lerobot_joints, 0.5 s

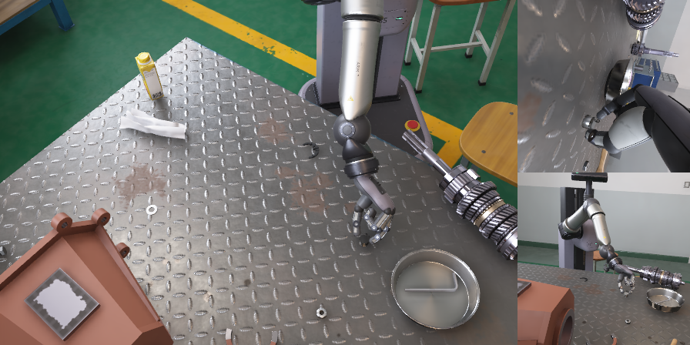R joints 133 -9 -11 88 -56 20 2, 670 -169 33, 55 -43 -72, 62 79 0, 10, tips 13 23 104, 13 55 105, 6 38 53, -9 36 47. Torso joints 448. Camera 1156 -351 930, -59 -1 -80, 9 99 -8
{"j1.pos": 132.5, "j2.pos": -8.6, "j3.pos": -11.5, "j4.pos": 88.0, "j5.pos": -56.3, "j6.pos": 20.3, "j7.pos": 2.2, "grip.pos": 13, "thumb_x.pos": 12.6, "thumb_y.pos": 23.4, "thumb_z.pos": 103.9, "index_x.pos": 12.8, "index_y.pos": 55.0, "index_z.pos": 104.8, "middle_x.pos": 5.7, "middle_y.pos": 37.5, "middle_z.pos": 52.6, "ring_x.pos": -9.1, "ring_y.pos": 35.9, "ring_z.pos": 46.6, "t1.pos": 447.7}

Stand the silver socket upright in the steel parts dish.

{"j1.pos": 130.3, "j2.pos": -7.4, "j3.pos": -7.0, "j4.pos": 81.2, "j5.pos": -61.8, "j6.pos": 14.1, "j7.pos": 6.6, "grip.pos": 0, "thumb_x.pos": 12.8, "thumb_y.pos": 29.6, "thumb_z.pos": 102.4, "index_x.pos": 14.0, "index_y.pos": 48.3, "index_z.pos": 103.3, "middle_x.pos": 5.7, "middle_y.pos": 37.5, "middle_z.pos": 52.5, "ring_x.pos": -9.1, "ring_y.pos": 35.9, "ring_z.pos": 46.6, "t1.pos": 447.7}
